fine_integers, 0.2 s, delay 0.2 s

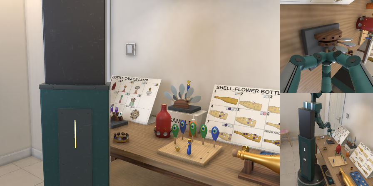R 496 -53 92, -53 -52 -67, -75 -7 65, 2, tips 0 -7 151, 6 4 151, -12 7 152. Base. Camera -1013 -164 424, 99 -7 -16, -6 -100 2
49580,-5332,9153,18381,-13954,-1536,222,0,-748,15086,625,361,15077,-1172,676,15170,0,0,0

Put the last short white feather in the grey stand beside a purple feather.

49534,-5381,9011,18407,-13954,-1503,0,-100,-148,14686,-1078,159,14172,1229,-224,13667,-19,0,-2
